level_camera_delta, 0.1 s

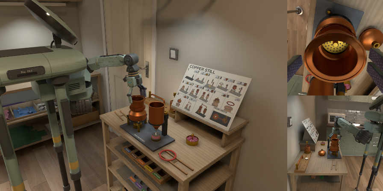R -40 507 1182, 14 98 -11, 60 0 80, 114. Base. Camera 715, 0 38 93, 100 0 0

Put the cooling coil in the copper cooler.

R500493500
